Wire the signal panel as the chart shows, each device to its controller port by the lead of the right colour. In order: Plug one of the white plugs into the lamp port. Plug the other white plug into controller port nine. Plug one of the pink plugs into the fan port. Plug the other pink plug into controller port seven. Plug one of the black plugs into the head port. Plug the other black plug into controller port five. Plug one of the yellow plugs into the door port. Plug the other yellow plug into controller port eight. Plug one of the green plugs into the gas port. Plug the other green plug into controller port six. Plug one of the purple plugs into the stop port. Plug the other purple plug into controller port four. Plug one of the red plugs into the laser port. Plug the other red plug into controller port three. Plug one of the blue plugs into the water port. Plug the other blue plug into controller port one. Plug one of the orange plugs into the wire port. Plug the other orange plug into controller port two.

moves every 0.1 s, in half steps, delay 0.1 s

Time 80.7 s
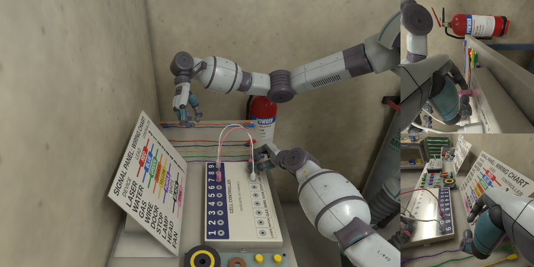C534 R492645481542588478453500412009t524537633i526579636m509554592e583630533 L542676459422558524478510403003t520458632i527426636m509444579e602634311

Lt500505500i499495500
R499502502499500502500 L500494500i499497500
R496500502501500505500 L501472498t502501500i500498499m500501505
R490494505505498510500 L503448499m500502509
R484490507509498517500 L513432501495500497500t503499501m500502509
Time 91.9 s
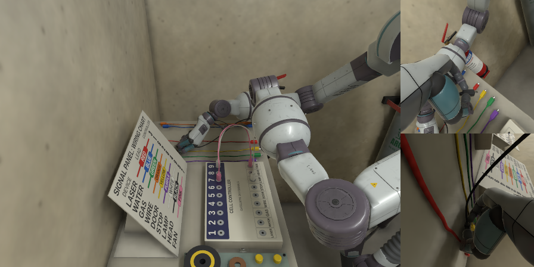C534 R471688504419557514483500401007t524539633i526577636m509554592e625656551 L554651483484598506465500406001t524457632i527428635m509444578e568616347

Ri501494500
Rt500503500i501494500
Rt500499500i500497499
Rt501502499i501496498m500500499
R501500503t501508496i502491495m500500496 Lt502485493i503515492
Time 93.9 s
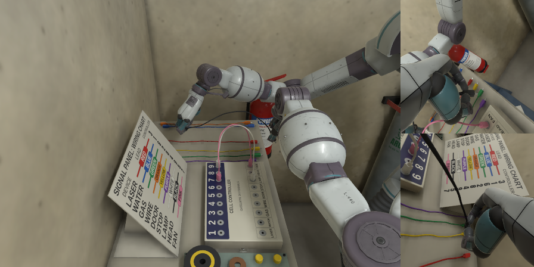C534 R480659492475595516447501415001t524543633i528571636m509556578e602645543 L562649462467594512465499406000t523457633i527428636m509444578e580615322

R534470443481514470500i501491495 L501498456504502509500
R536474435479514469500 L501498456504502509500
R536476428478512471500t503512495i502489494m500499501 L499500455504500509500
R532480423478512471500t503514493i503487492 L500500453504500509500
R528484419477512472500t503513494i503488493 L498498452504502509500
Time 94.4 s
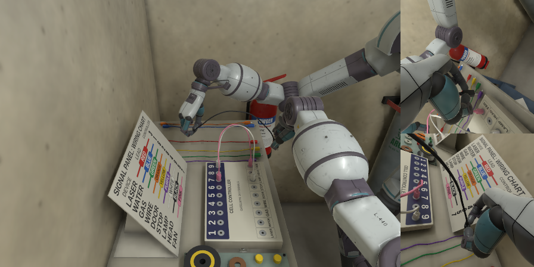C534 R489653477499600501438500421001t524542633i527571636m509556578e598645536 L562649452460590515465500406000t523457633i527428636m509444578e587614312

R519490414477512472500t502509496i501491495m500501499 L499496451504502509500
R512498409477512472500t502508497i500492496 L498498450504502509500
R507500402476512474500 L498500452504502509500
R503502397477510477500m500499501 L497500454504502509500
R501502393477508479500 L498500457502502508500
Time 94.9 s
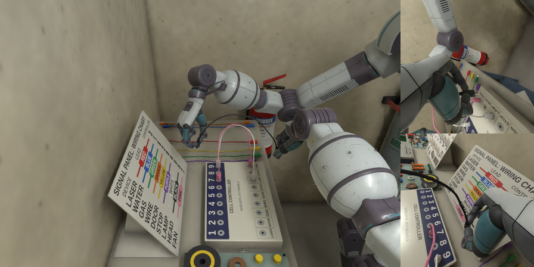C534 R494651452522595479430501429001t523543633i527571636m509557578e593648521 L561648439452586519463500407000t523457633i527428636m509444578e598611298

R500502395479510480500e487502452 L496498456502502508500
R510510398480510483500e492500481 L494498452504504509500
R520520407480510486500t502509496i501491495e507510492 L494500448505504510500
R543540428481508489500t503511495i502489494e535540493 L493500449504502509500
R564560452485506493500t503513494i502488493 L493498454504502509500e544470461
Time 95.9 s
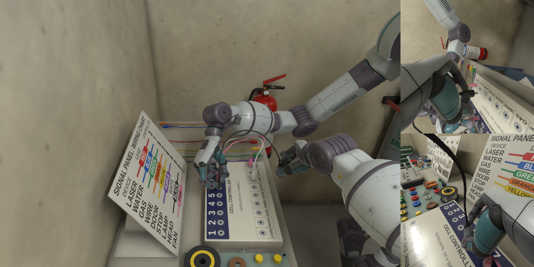C534 R512668421535583456423498436001t523543633i527571636m509556578e606663512 L558647417441576527459500409000t523457633i527428636m509444578e621599278

Ri502492496
hold
Rm500499501
L503498499
L503500499
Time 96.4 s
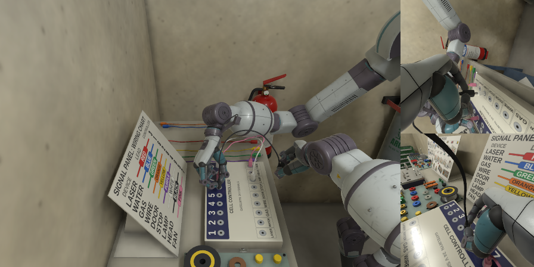C534 R512668421535583456423499436001t523543633i528571636m509556578e606663512 L558647417441577526459500409000t523457633i527428636m509444578e621599278

hold
hold
R502500501
hold
R503508499
R501522498498500499500
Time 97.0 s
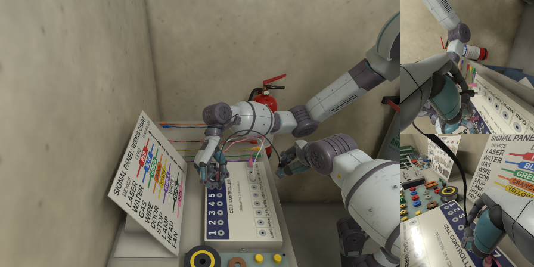C534 R512668421535583456423499436000t523543633i528571636m509556579e606663513 L558647417441577526459500409000t523457633i527428636m509444578e621599278

R501528498
R500522500
R500514500
R500512500 Lt505482492
R501510498
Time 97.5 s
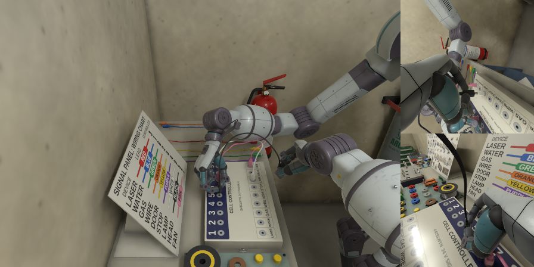C534 R512674421535582455423498436000t523543633i528571636m509556579e608664512 L558647417441577526459500409000t523457633i527428636m509444578e621599278

R502506497
R502504497
R501504498
R500506500
Rt502510496i501490495
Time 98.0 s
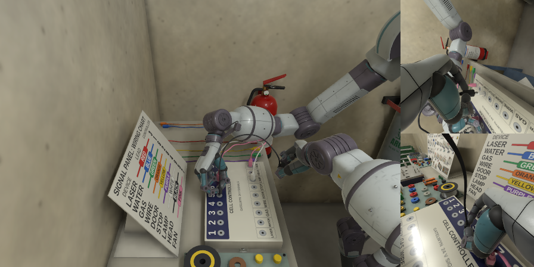C534 R512675420535582455423498436000t524543633i528571636m509556579e608664512 L558647417441577526459500409000t523457633i527428636m509444578e621599278

Rt502512495i502488494
R500504500t502514494i502487493
Rt502515493i502485492
Rt503517492i502483490
Rt503518491
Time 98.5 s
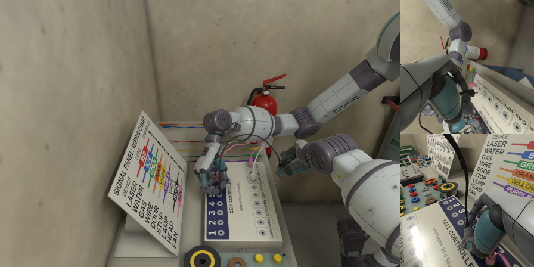C534 R512675420535582455423498436000t523543633i527571636m509556579e608664512 L558647417441577526459500409000t523457633i527428636m509444578e621599278

hold
hold
R500506500
R500510500
R500514500
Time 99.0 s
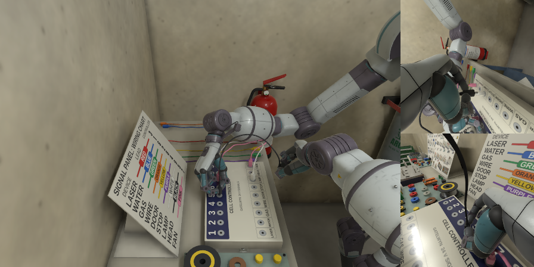C534 R512675420535582455423498436000t523543632i528571636m509556579e608665512 L558647417441577526459500409000t523457633i527428636m509444578e621599278

R501516498i502481489
R501518498
R501520498
R501520498
R502522497
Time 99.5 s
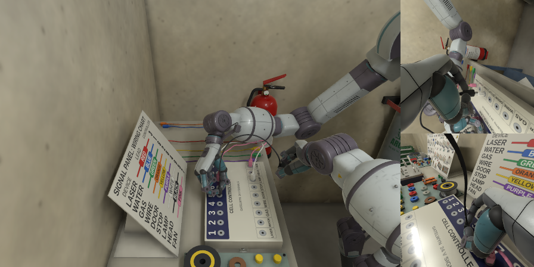C534 R512677421535582455423498436000t524543632i531571636m509556579e609665512 L558647417441577526459500409000t523457633i527428636m509444578e621599278

hold
hold
hold
R501510498t502516493i500483490m500500501
R500506500t501508497i499491495m500499506
R500504500t500498500i498502498m500499511
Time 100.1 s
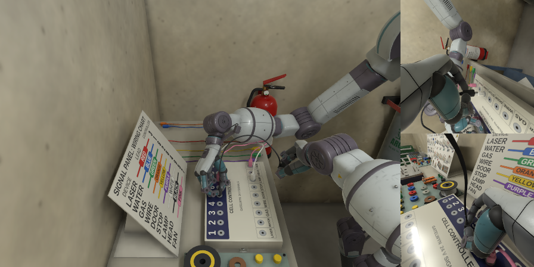C534 R512677420535582456423498436000t523543632i528571636m509555581e609665512 L558647417441577526459500409000t523457633i527428636m509444578e621599278

R499504502500502500500t501495501i498508500m500501509
Rt501494501i497508500m500500508
Ri498506501
R500496500t500497501i499501500
R501494498t500499501 L502500504
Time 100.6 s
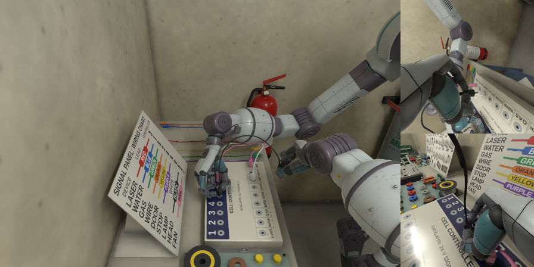C534 R512677421535582455423498437010t524537633i526580635m509554593e609665512 L558647417441577526459500409000t523457633i527428636m509444578e621599278

R500484500t500501500i500499500 L508502526504500500500
R500472500 L513502552511498502500
R497460501 L514502574513496501500
R492452502500498500500 L513500583516494500500
R474444512502496501500 L509502582513488501500
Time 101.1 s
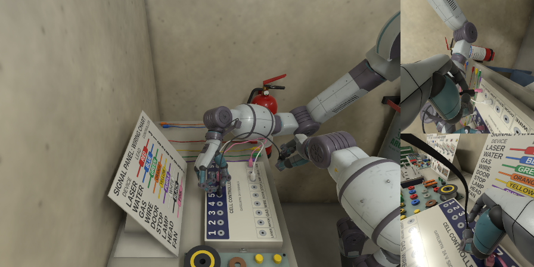C534 R512669421535582455423498436008t524538633i526579635m509554593e606663512 L561647431440574531461507408000t524457633i527428636m509444578e615609284

R456438523503494502500 L501504575510482503500
R442442535506490501500 L478510559504474505500
R437452539508486502500 L455516543499468506500
R451460531507486504500 L442520531497462505500
R471468518503486502500 L442520523495460504500
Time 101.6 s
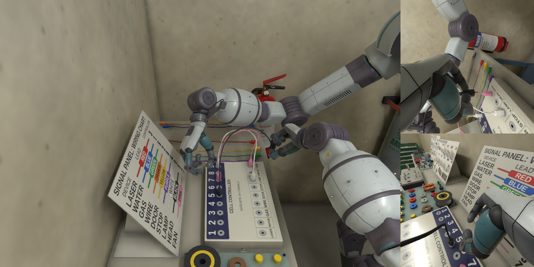C534 R499657428537585462428500430008t524538633i526579635m509554593e594652513 L555649444433572521480509402000t524457633i527428636m509444578e609626298

R489472507503486499500 L449518516495458504500
R496472502501486498500 L460514513495460504500
R498474499501484498500 L475514511497460505500
R499474497501482498500 L488512509497458505500t503481491i504519489e502560571
R500472496499480497500e469460498 L496508507499458506500e503558572
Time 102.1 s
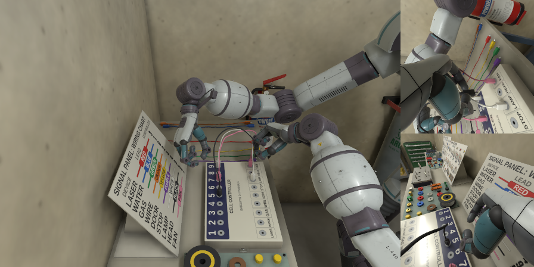C534 R497649430542585469440501420008t524538633i526579635m509554593e584642511 L544654447429570491518506402000t523457633i527428636m509444578e606647320

R499472497498478496500e466452506 L496504507500458507500
R500478500499478495500e466456498 L500508507500460507500
R501476498499478495500e469458486 L499502506499460509500
R500478496498476492500e467454485 L500504504498460508500
R500480496498474492500e464446490 L500504504498460508500
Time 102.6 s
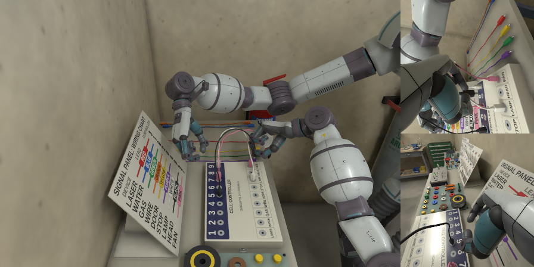C534 R498642429552583477458502409008t524538633i526579635m509554593e576630510 L543654448433567467551509414000t523456633i527428636m509444578e608659338

R502484497499474490500e464442490 L500508504497460510500
R502484497497474489500e465438484 L497506505497460510500
R501488494498472487500e464436474 L495510504495460509500
R502494492498470487500e464436462 L495516501492460509500
R503496490499470486500e466436452 L492540502489462507500e512526570
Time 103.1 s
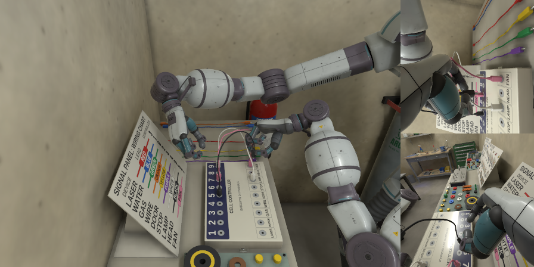C534 R499639429562577489479503402008t524538633i526579635m509554593e568618506 L543656448442562447574512434000t523456633i527428636m509444578e608665354

R504494493499472486500e470436445 L488556500489464507500e538536569
R503498495501482491500e481458461 L493546500491478504500e538532546
L500520500496492502500
hold
hold
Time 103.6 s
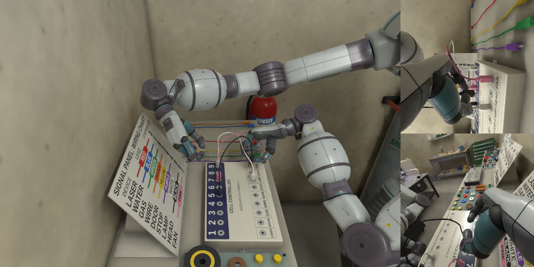C534 R500637428569572499495503400008t524538633i526579635m509554593e562606497 L542664448452556433586512450000t523456633i527428636m509444578e614672367

hold
L498502499
L497502498
R500502500 L495502497
L497502498
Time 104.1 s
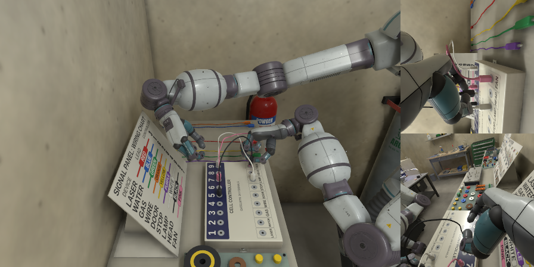C534 R500638428569572499495504400008t524538633i526579635m509554593e562606497 L541664447452556433585512449000t523456633i527428636m509444578e614672366

R498502499
hold
hold
L503510499505500496500
L505520499509500493500
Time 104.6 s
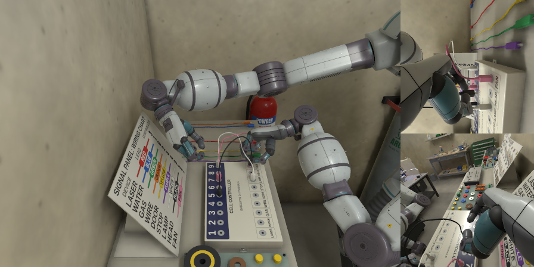C534 R500638428569572499495504400008t524538633i526579635m509554593e562606496 L541665447452556433585512449000t523456633i527428636m509444578e614672366

L507524497511502490500
L505522496510502492500
L504520498506502494500
L500516500
L497512501
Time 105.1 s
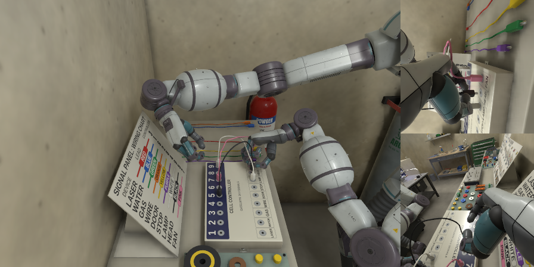C534 R500638428569572499495504400008t524538633i526579635m509554593e562606496 L543671447455564438586510449000t523456633i527428636m509444578e618674364

L500510500
L504508500
L504504500
L503504499
L500506500
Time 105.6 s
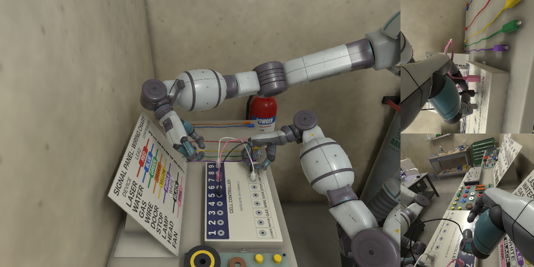C534 R500638428569572499495504400008t524538633i526579635m509554593e562606496 L543672447455564438586511449000t523456633i527428637m509444578e619674364

L500506500
L500506500
hold
hold
hold
hold
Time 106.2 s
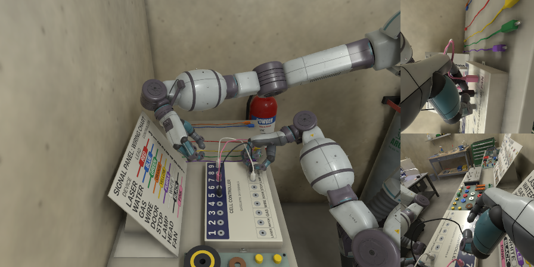C534 R500638428569572499495504400008t524538633i526579635m509554593e562606496 L543673447455564438586511449000t522456633i527428636m509444578e619674364

hold
L501506498
L499510497500500500500
L499514497
L500514496e501500491
L500516496e501500491
L499518495e503500490
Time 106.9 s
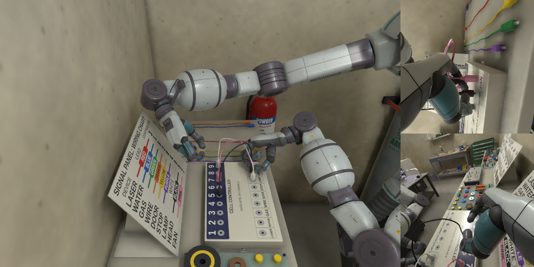C534 R500638428569572499495504400008t524538633i526579635m509554593e562606496 L543674447455564438585511449000t522456633i527428636m509444578e620674363

L500520496e507502492
L500518496e504502493
hold
hold
hold
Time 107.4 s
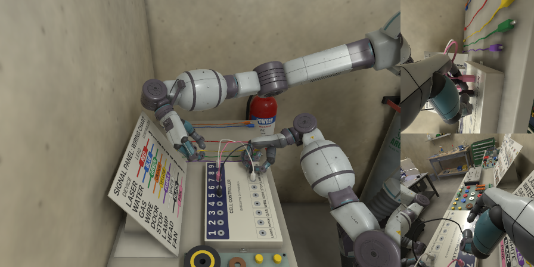C534 R500638428569572499495504400008t524538633i526579635m509554593e562606496 L543675447455564438585512449000t521456632i527427637m509444578e620675363

L499510497
L501506498500500500500t505487494i503514491m500501503
L501504498t504498498i501503496m500502509
L499502497t503505500i499495498m500501508
Lt503506501i500494499m500501510
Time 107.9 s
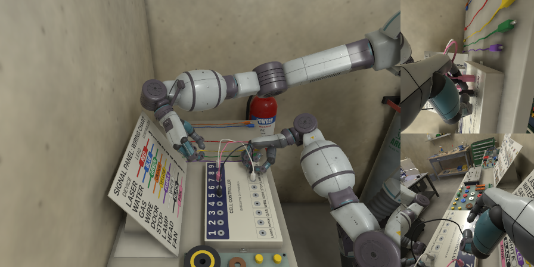C534 R499638428569572499495504400008t524538633i526579635m509554593e562606496 L543675447455565438586512450001t523457632i527426635m509446586e620675363

L500500500t502506502m500500507
L500498500i500498501m500500505
R500500504 L500494500t500501500m500499503
R494498522500500507500e501492526 L500472500
R488494544502500515500e502484555 L502448501
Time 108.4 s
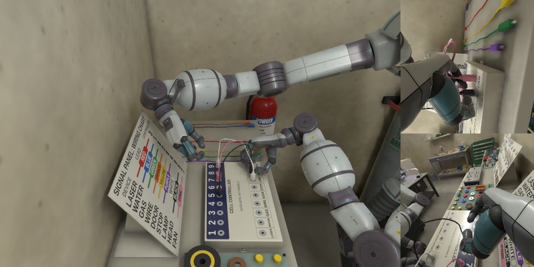C534 R499638429568573500495504400008t524538633i526579635m509554593e562606498 L543673447455564438585512449009t525462633i526421636m509446593e619674363

R484488565502500524500e504472579 L505430503500502493500
R483490576501500526500e510476588 L510430503499506486500
R482488578501500526500 L510434503502510478500m500500499
R480494572502502527500 L510450503502514469500
R477490573503502530500 L508458507508516467500
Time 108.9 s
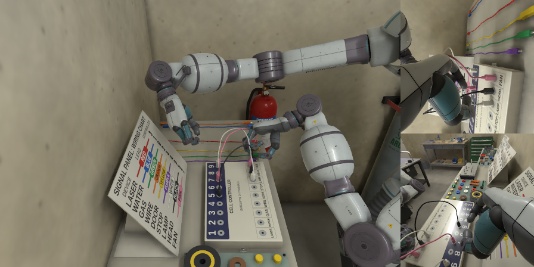C534 R494636448550587501494505400008t524538633i526579635m509554593e565601518 L546657448460571442582500443008t524462633i526421636m509445593e613671369

R474484578504502533500 L509462508511518469500
R475488581503504534500 L516470512517520471500
R475490576503504534500e529492576 L520472514519520472500e496500519
R476490567504504533500e528498566 L523478516519518472500e480488502
R475490557504504533500e526506553 L521480515519518472500e464476486
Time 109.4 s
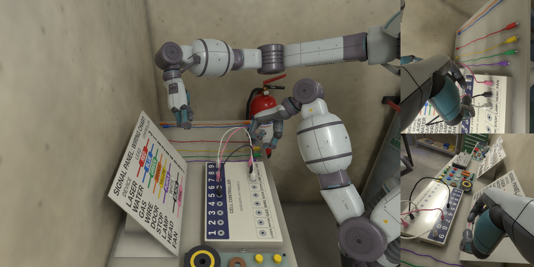C534 R487633466525597503490505401008t524538633i526579635m509554593e570600534 L550650451470586458571490430008t524462633i526421636m509446593e611671374

R474496552503506530500 L521484515517518471500e464476483
R473494549503506530500 L520484517517518471500e469478486
R475492546503508530500 L520486521518518469500e468474483
R476494544505510531500 L520490526517518468500e465470477
R476496544506512529500 L515494525517516468500e467472480
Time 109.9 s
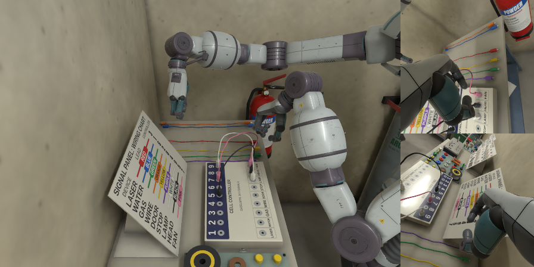C534 R478631480496600506482505402008t524538633i526579635m509554593e579601549 L557646458490597477552485416008t524462633i526421636m509446593e601663369

R474494543506514529500 L511496528518516466500e472478488
R474496540506516529500 L506500529516516465500e475480492
R473498537508518530500 L501502533516516465500e475478495
R475496534509518528500 L494506541517516468500e477478496
R476498528508518526500 L493516547518516469500e480482498
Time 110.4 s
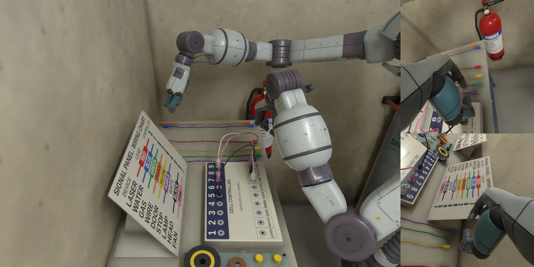C534 R471630489474596514468505405008t524538633i526579635m509554593e585602557 L560645465513598489536485408008t524462633i526421636m509446593e595658367

R478498522507518523500 L489526554520516467500e477480496
R478498517508518521500 L484532558520514467500e474474494
R476500516510518522500 L479538562520514470500e472470497
R478500513510518522500 L478546564520514470500e476474509
R486502508507514516500 L475556565520514467500e489492533
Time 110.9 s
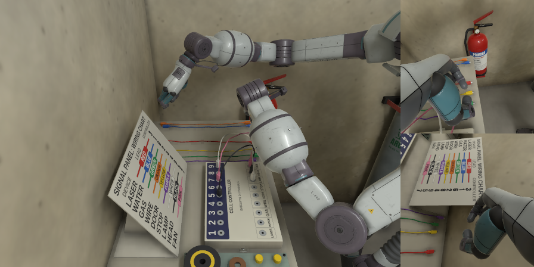C534 R463629496458586528451504413008t524538633i526579635m509554593e590604563 L557653482541591501517493402008t524462633i526421636m509446593e587650368

R491500504504510509500 L470566561517512468500
L465584551513508470500
L461600537507504476500
L461608523503500483500
L465602512502498489500
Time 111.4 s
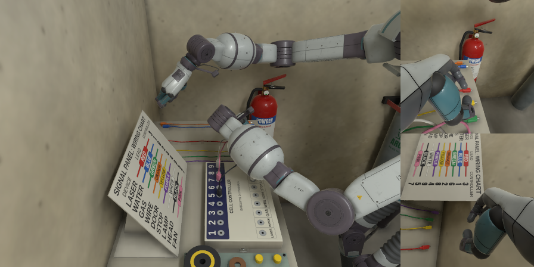C534 R462629496456584531447503416008t524538633i526579635m509554593e590604563 L550671494562579505509500400008t524462633i526421636m509446593e587652380

L477566503
L491528499
hold
L500502500499500502500
hold
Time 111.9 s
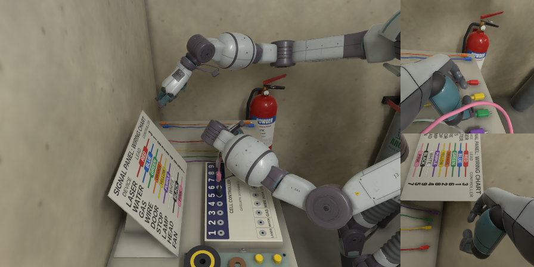C534 R462629496456584531447503416008t524538633i526579635m509554593e590604563 L547682495564576506510500400008t524462633i526421636m509446593e588653385

hold
hold
hold
hold
L502498501
hold
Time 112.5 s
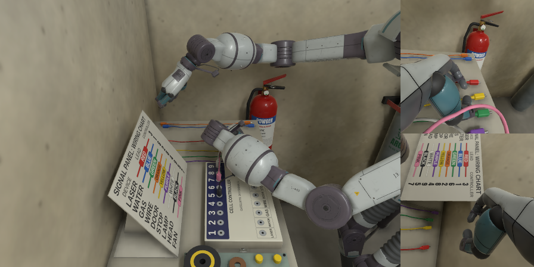C534 R462629496456584531447503416008t524538633i526579635m509554593e590604563 L546682495564577506510500400008t524462633i526421636m509446593e588653385

hold
hold
hold
hold
hold
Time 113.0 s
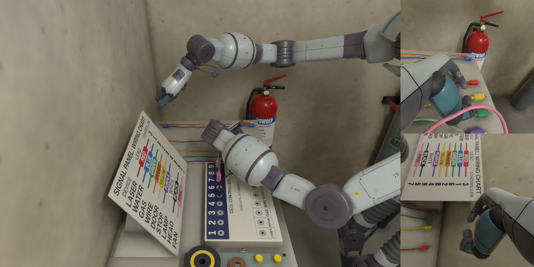C534 R462629496456584531447503416008t524538633i526579635m509554593e590604563 L547682495564577506510500400008t524462633i526421636m509446593e588653385

hold
hold
hold
hold
hold
Le486488485
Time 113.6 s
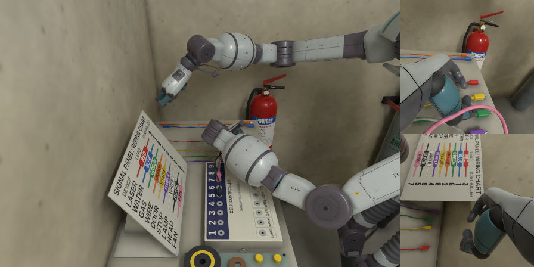C534 R462629496456584531447503416008t524538633i526579635m509554593e590604563 L547682495564577506510500400008t524462633i526421636m509446593e588653385

Le470470468
Le462458459
Le461454460
Le463454464
Le463452468
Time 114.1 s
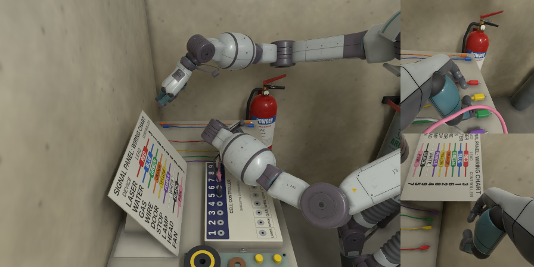C534 R462629496456584531447503416008t524538633i526579635m509554593e590604563 L547682495564577506509500400008t524462633i526421636m509446593e581645378

Le464448471
Le466446475
L499502497e475460483
Le489480491
hold
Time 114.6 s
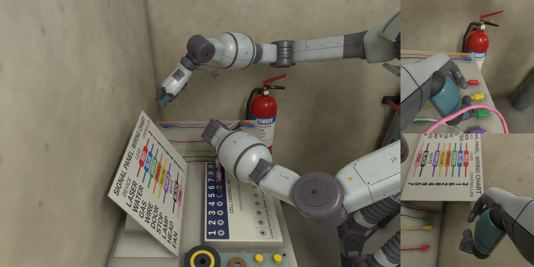C534 R462629496456584531447503416008t524538633i526579635m509554593e590604563 L546682495564577506509500400008t524462633i526421636m509446593e572633372

hold
hold
L500502500
L502510504500504507500
L508520507499506513500
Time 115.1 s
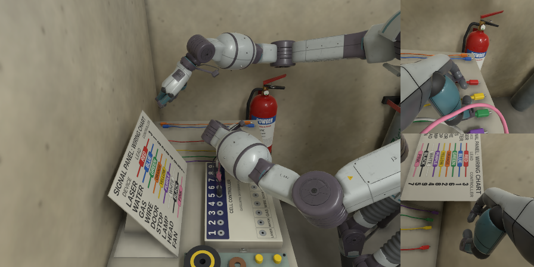C534 R462629496456584531447503416008t524538633i526579635m509554593e590604563 L547682495564577506509500400008t524462633i526421636m509446593e572632372

L510524506500506512500
L512526503
L518520501
L522510502
L525502501
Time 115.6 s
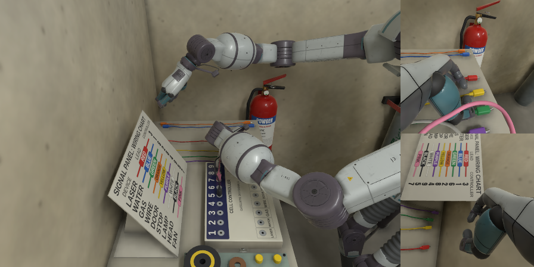C534 R462629496456584531447503415008t524538633i526579635m509554593e590604563 L550688496559581504506500400008t524462633i526421636m509446593e574635372

L527502502499500497500
L527502502
L521502501
L509504501500500496500t500499500e501502498
L500508500501500491500e500502507
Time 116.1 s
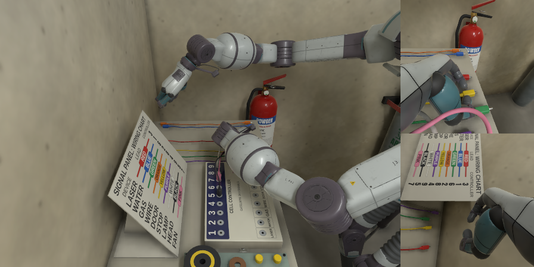C534 R462629496456584531447503415008t524538633i526579635m509554593e590604563 L556688496560580504506500400008t524462633i526421636m509446593e575636370

L496508500
L497504501
Lt499500501
hold
Lt498500501
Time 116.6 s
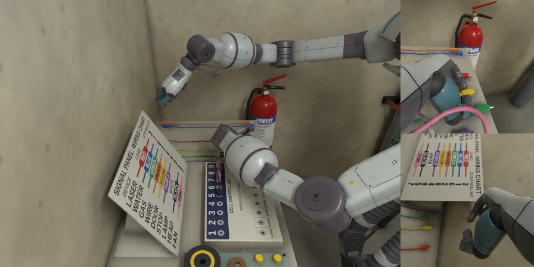C534 R462629496456584531447503416008t524538633i526579635m509554593e590604563 L556689496563578504506500400008t525462633i526421636m509446593e575636371

Lt498500500
Lt499497500i500504500
L498502499500498500500t499495500i500505500
L498500499i500505500
Li501505500
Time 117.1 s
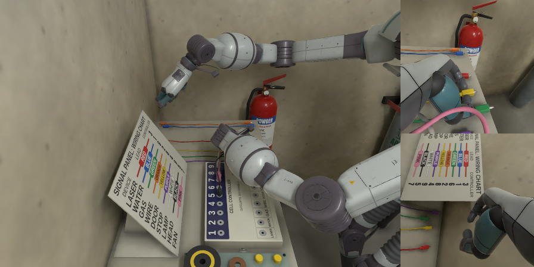C534 R462629496456584531447503415008t524538633i526579635m509554593e590604563 L555689496563578504507500400003t525459634i527425636m509446593e575636371

Lt499500499i500502499
Lt500496497i501506497m500500498
Lt501491495i502509495m500501496
Lt501490495i502510495
Lt500494498i501506497m500500496
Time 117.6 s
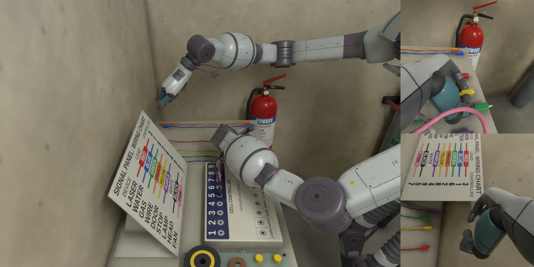C534 R462629496456584531447503416008t524538633i526579635m509554593e590604563 L555689496563578504507500400000t525458633i527428635m509446590e575636371

L500500500t500495499i501505498m500500496
L504482498501500503500t500494498m500500496
L506460494500500507500i501506497m500500496
L506438490501500514500m500500496
R501500498 L507426485499502521500t501493498i501507497m500500496
